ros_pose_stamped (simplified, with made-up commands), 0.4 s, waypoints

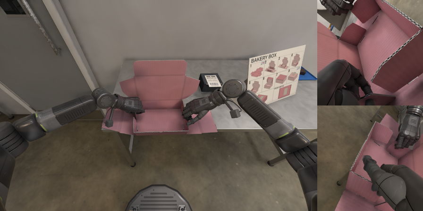R 428 -178 881, 0 0 -100, 4 100 0, 0, tips 64 95 80, 22 71 100, 5 73 106, -13 69 100, -31 61 87. L 499 115 844, 35 -1 -94, -9 100 -4, 0, tips 16 -36 106, 20 -50 106, 6 -45 63, -10 -43 56, -22 -42 51. Base. Head 0 48. Camera 82 -1 1397, 65 0 -76, 0 -100 0
right_pose: {position: {x: 0.4278, y: -0.1784, z: 0.8812}, orientation: {x: -0.021, y: -1.000, z: 0.002, w: 0.001}}
right_gripper: {position: 0.0000}
right_thumb: {thumb_x: 0.0642, thumb_y: 0.0954, thumb_z: 0.0795}
right_index: {index_x: 0.0222, index_y: 0.0711, index_z: 0.0998}
right_middle: {middle_x: 0.0052, middle_y: 0.0733, middle_z: 0.1055}
right_ring: {ring_x: -0.0131, ring_y: 0.0686, ring_z: 0.1005}
right_little: {little_x: -0.0306, little_y: 0.0610, little_z: 0.0868}
left_pose: {position: {x: 0.4986, y: 0.1148, z: 0.8445}, orientation: {x: -0.046, y: 0.983, z: -0.012, w: 0.177}}
left_gripper: {position: 0.0000}
left_thumb: {thumb_x: 0.0159, thumb_y: -0.0362, thumb_z: 0.1056}
left_index: {index_x: 0.0196, index_y: -0.0501, index_z: 0.1064}
left_middle: {middle_x: 0.0064, middle_y: -0.0447, middle_z: 0.0632}
left_ring: {ring_x: -0.0100, ring_y: -0.0429, ring_z: 0.0557}
left_little: {little_x: -0.0219, little_y: -0.0417, little_z: 0.0505}
base: {forward: 0.0000, left: 0.0000, turn_left: 0.000}
head: {pan: -0.001, tilt: 0.839}

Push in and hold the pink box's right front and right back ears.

right_pose: {position: {x: 0.4515, y: -0.1776, z: 0.8698}, orientation: {x: -0.021, y: -1.000, z: 0.003, w: 0.000}}
right_thumb: {thumb_x: 0.0646, thumb_y: 0.0955, thumb_z: 0.0796}
right_index: {index_x: 0.0227, index_y: 0.0714, index_z: 0.0996}
right_middle: {middle_x: 0.0052, middle_y: 0.0729, middle_z: 0.1053}
right_ring: {ring_x: -0.0131, ring_y: 0.0688, ring_z: 0.1001}
right_little: {little_x: -0.0302, little_y: 0.0611, little_z: 0.0861}
left_pose: {position: {x: 0.4984, y: 0.1172, z: 0.8355}, orientation: {x: -0.046, y: 0.984, z: -0.009, w: 0.173}}
left_thumb: {thumb_x: 0.0214, thumb_y: -0.0596, thumb_z: 0.0900}
left_index: {index_x: 0.0246, index_y: -0.0302, index_z: 0.0905}
left_middle: {middle_x: 0.0063, middle_y: -0.0447, middle_z: 0.0639}
left_ring: {ring_x: -0.0101, ring_y: -0.0432, ring_z: 0.0556}
left_little: {little_x: -0.0215, little_y: -0.0417, little_z: 0.0504}
base: {forward: 0.0001, left: 0.0001, turn_left: 0.000}
head: {pan: -0.003, tilt: 0.837}
